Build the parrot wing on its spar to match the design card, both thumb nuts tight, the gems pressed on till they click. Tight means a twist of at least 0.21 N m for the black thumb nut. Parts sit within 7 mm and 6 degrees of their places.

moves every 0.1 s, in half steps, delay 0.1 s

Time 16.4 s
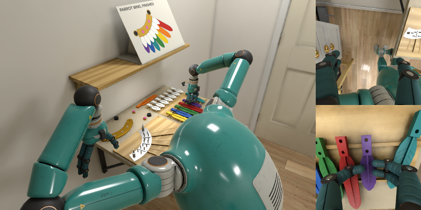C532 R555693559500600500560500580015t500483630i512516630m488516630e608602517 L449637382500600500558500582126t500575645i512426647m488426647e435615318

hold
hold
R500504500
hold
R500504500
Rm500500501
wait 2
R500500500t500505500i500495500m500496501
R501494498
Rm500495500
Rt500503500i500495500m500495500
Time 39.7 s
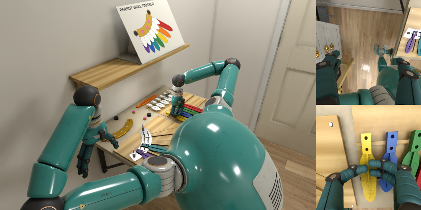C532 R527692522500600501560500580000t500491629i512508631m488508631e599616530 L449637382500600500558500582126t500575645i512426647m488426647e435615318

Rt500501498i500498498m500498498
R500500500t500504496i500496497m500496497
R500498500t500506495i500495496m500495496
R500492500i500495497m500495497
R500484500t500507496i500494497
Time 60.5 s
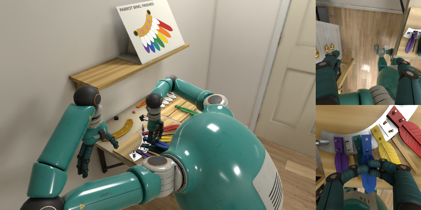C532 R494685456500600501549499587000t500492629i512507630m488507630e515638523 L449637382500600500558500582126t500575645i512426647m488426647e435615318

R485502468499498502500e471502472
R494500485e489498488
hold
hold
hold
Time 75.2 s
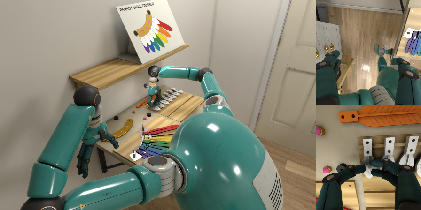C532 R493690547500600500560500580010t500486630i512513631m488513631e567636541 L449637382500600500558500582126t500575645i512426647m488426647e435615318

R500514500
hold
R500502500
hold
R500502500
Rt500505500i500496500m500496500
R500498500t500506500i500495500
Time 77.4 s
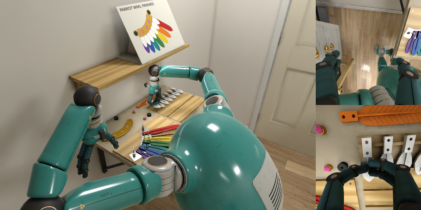C532 R494688547500600500560500580000t500492630i512507631m488507630e568635541 L449637382500600500558500582126t500575645i512426647m488426647e435615318

hold
hold
R498498486
R497496469
R495492445e497488500
R493488423e493490499
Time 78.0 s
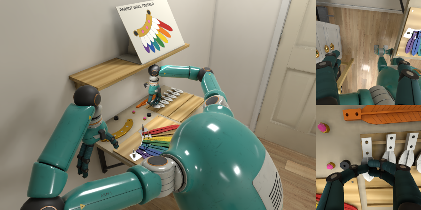C532 R493687544500600500560500580000t500492630i512507631m488507630e568635541 L449637382500600500558500582126t500575645i512426647m488426647e435615318

R492484404
R491482393498500499500
R490482390
R490482390
R489482392
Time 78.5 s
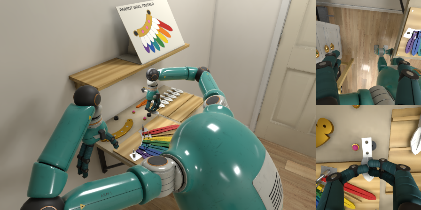C532 R491683518500600501560499580000t500492630i512507631m488507630e561634540 L449637382500600500558500582126t500575645i512426647m488426647e435615318

R490482390
R490484390498500499500e424498486
R490488390e417498480
R490494390e413500474
R489500392497502498500e411500467 Le502496497
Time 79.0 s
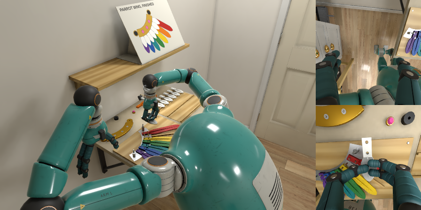C532 R488678489500600501560499580000t500492630i512507631m488507630e542634537 L449637382500600500558500582126t500575645i512426647m488426647e435615318

R489504392
R490512390
R490518390
R489518394
R490518403
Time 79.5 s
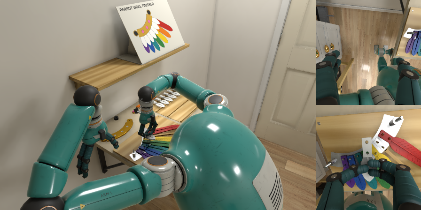C532 R485680460500600501561500579000t500492630i512507631m488507630e517635525 L449637382500600500558500582126t500575645i512426647m488426647e435615318

R492518414
R495514439
R497508465
R500502484
R499500494
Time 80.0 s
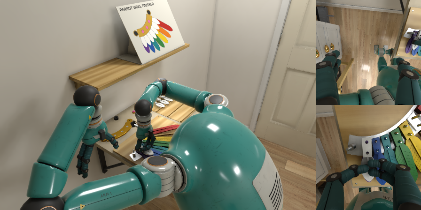C532 R483684440500600500561500579000t500492630i512507631m488507630e503637511 L449637382500600500558500582126t500575645i512426647m488426647e435615318

hold
hold
R502504501
R502506501
R502510501
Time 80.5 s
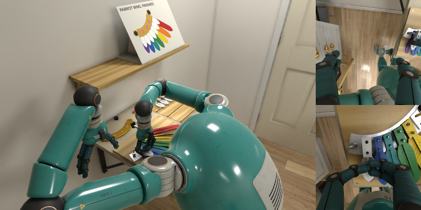C532 R483685440500600500561500579000t500492630i512507631m488507630e502637511 L449637382500600500558500582126t500575645i512426647m488426647e435615318

R502514501
R502516501
R502516501
R500514500
R500512500
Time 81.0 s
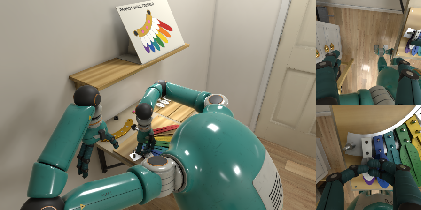C532 R483688440499600500561500579000t500492630i512507631m488507630e503639511 L449637382500600500558500582126t500575645i512426647m488426647e435615318

hold
hold
hold
Rt500504498i500497498m500498499
Rt500500499i500499500m500499500
R500498500t500498500i500502500m500502500
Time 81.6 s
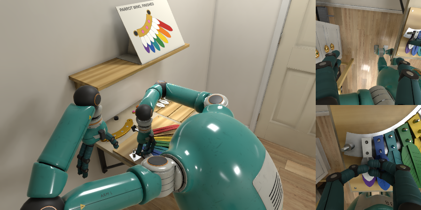C532 R483689440500600500561500579000t500492630i512507631m488507631e503640511 L449637382500600500558500582126t500575645i512426647m488426647e435615318

Rt500497500i500503500m500503500
R500496500t500495500i500505500m500505500
R499492502501498498500t500489500i500512500m500512500
R500484510501496498500t500482501i500517500m500517500
R501476521500492500500t500481501i500518500m500518500
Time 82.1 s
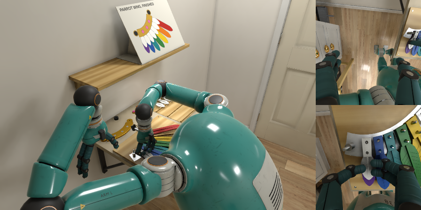C532 R483688440500600500560500580014t500484630i512515631m488515630e502640511 L449637382500600500558500582126t500575645i512426647m488426647e435615318

R504472544498484499500i500513499m500513500
R503472567498476499500i500508500
R503478587498468499500t500498500
R504482598498464499500e577494564
R505488603498462499500t500500499e584496562
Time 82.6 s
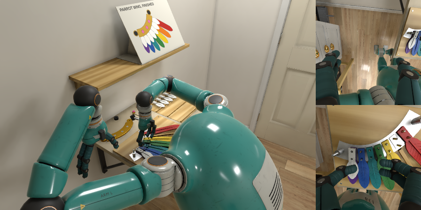C532 R484681457501600499543500591046t500467631i512531631m488530631e513637521 L449637382500600500558500582126t500575645i512426647m488426647e435615318

R505492603498462499500e584500554
R503494605498462499500e582502545
R503496605498460499500
R505500606498460499500
R503504605497462500500
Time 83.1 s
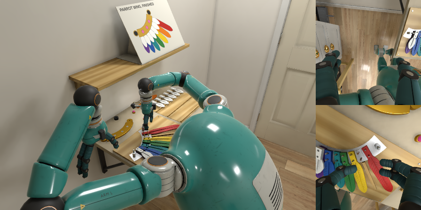C532 R485679482504600497512502599046t500467630i512531631m488531631e535637535 L449637382500600500558500582126t500575645i512426647m488426647e435615318

R503506605497462500500
R503510605497460500500
R503514605500460500500
R505514603500462500500
R505512603497462500500
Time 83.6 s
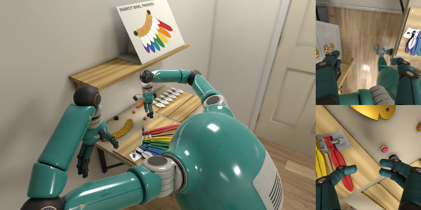C532 R487682513507600495473506596046t500467630i512531631m488531631e551638539 L449637382500600500558500582126t500575645i512426647m488426647e435615318

R503510605497462500500e523496503
R503506605497462500500e514492501
R503502605499460502500
R505502606499460502500
R505502603497462500500
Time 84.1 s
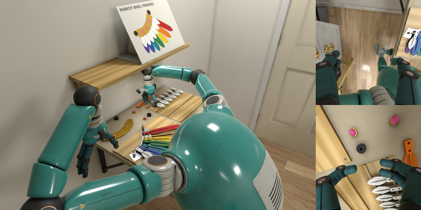C532 R488684541509599493442511580046t500467630i512531631m488531631e557637540 L449637382500600500558500582126t500575645i512426647m488426647e435614318

R504502595497464500500
R504504582499468502500
R501504560499478502500
R500502536500486500500
R499500517
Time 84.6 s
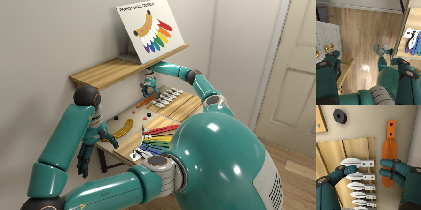C532 R490685562511599491423514562046t500467630i512531631m488531631e552638540 L449637382500600500558500582126t500575645i512426647m488426647e435614318

R499500504
hold
hold
Rt500498503i500505505m500505505
R500498500t500494510i500513516m500514516
Rt500481515i500520515m500521515
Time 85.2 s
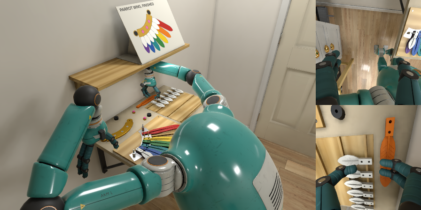C532 R489685563511599492421514560048t500467630i512532632m488532632e551638539 L449637382500600500558500582126t500575645i512426647m488426647e435614318

Rt500475512i500522509m500523509
Rt500472506i500525502m500525502
Rt500479502i500521500m500521500
R502502497t500485500i500514500m500514500
R505506497
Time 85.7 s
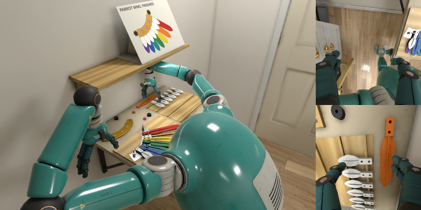C532 R489684563511599492421514560109t500437646i512563647m488563647e551638539 L449637382500600500558500582126t500575645i512426647m488426647e435614318

R507508495t500496499
R504508495
R502506497t500499500
hold
hold
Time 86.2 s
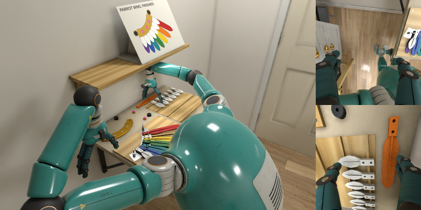C532 R491686562511599492421514560126t500426645i512573647m488573647e553638540 L449637382500600500558500582126t500575645i512426647m488426647e435614318

hold
R500504500
R500510500
R501516498
R504520498
R503516500
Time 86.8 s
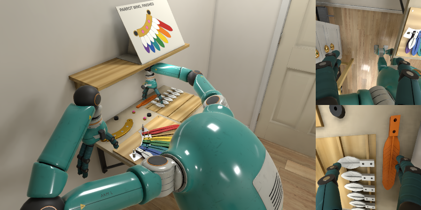C532 R491688562511599492421514560126t500426646i512573647m488573647e553639540 L449637382500600500558500582126t500575645i512426647m488426647e435614318

R500510500
hold
R500504500
Ri500500499
hold
hold
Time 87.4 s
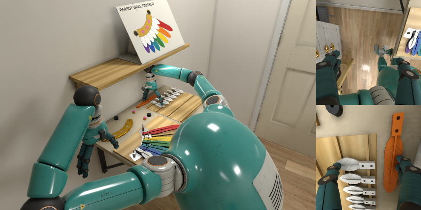C532 R491690562510599492421513560126t500426646i512573647m488573647e554640540 L449637382500600500558500582126t500575645i512426647m488426647e435614318

R504500498
R505498497i500501500
R507498495m500499500
R507498495i500500501
R505500497m500499500
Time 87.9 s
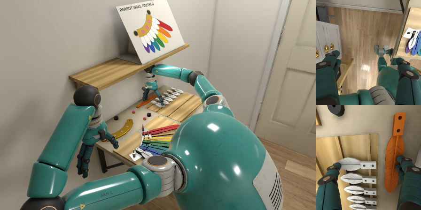C532 R492690561511599492421513560126t500426646i512573646m488574647e555640540 L449637382500600500558500582126t500575645i512426647m488426647e435614318

hold
hold
hold
R501500498
R502500497
R505500497
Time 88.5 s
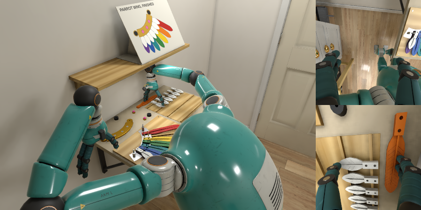C532 R493690560511599492421514560126t500426646i512573647m488573646e556640540 L449637382500600500558500582126t500575645i512426647m488426647e435614318

hold
R503500500
R501500498
hold
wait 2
R499492502
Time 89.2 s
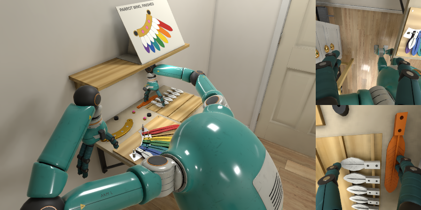C532 R493690560511599492421514560126t500426646i512573647m488573646e557639540 L449637382500600500558500582126t500575645i512426647m488426647e435614318

R496486502
R496482502
R498484503
R498490503
hold
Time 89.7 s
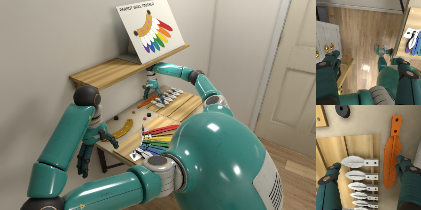C532 R493686561511599492422514560126t500426646i512573647m488573646e556638540 L449637382500600500558500582126t500575645i512426647m488426647e435614318

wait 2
Rt500508500i500492500m500491500
Rt500512500i500489500m500488500
Rt500511500i500490500m500488500
Rt500508499i500490499m500489499
Rt500507500i500490500m500489500
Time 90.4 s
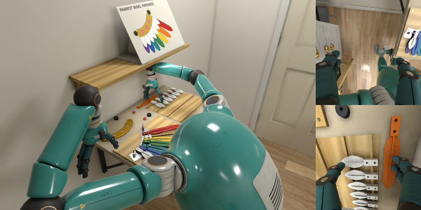C532 R493686561511599492421514560109t500436646i512563647m488561647e556638540 L449637382500600500558500582126t500575645i512426647m488426647e435614318

Rt500506500i500490500m500488500
Rt500506500i500489500m500487498
Rt500507500i500489499m500488494
Rt500508500i500489495m500487488
Rt500508499i500488488m500488486
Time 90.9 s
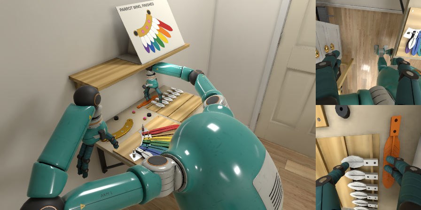C532 R493686561511599492421514560082t500446646i512547647m488542644e556638540 L449637382500600500558500582126t500575645i512426647m488426647e435614318

Rt500509497i500488485m500489490
Rt500509493i500490489m500490495
Rt500509490i500490495m500490499
Rt500512486i500490498m500488499
Rt500511490i500488499m500488500
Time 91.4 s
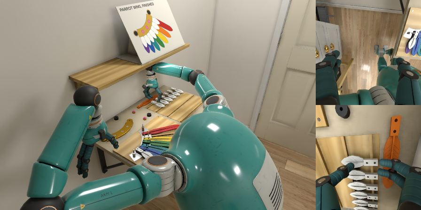C532 R493686561511599492421514560050t500460639i512529631m488525631e556638540 L449637382500600500558500582126t500575645i512426647m488426647e435614318

Rt500508494i500487499m500495500
Rt500506499i500495500m500495500
Rt500505500i500495500
Rt500507500i500497500
Rt500507500
